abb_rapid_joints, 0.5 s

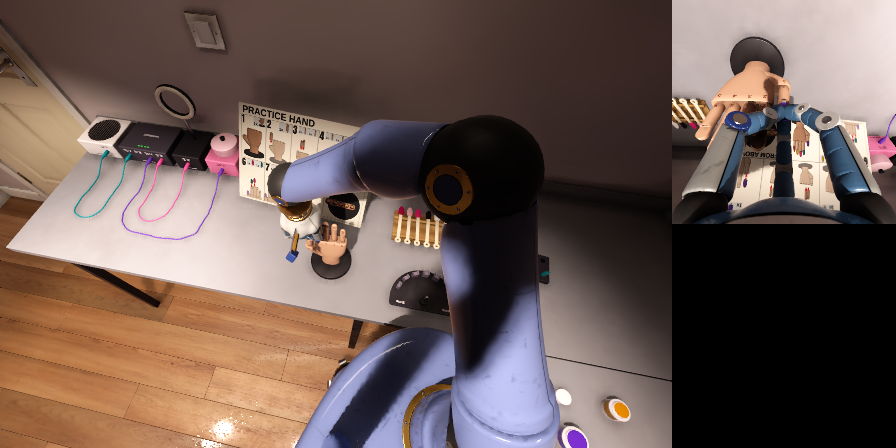R joints -47 37 29 105 -38 41 14, 261 447 172, 15 7 -99, 8 99 8, 0, tips 0 -7 146, 6 4 146, -7 4 147. Torso joints 596. Base. Head 33 59. Camera -3 188 825, 43 28 -86, 54 -84 0
MoveAbsJ [-46.7,37.1,29.4,104.6,-38.0,41.3,13.8], vmax, fine, tool0;
g_MoveTo 0.0;
Set_thumb [0.0,-6.9,145.5];
Set_index [6.5,3.9,145.9];
Set_middle [-7.2,4.0,146.6];
Set_torso [596.4];
Set_base [0.0,0.0,0.0];
Set_head [33.0,59.1];

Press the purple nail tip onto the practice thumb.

MoveAbsJ [-47.1,37.6,28.9,104.3,-38.3,41.5,14.3], vmax, fine, tool0;
Set_thumb [-1.0,3.0,139.8];
Set_index [-8.5,0.9,137.9];
Set_middle [10.8,-6.9,133.6];
Set_base [0.0,-0.1,0.0];
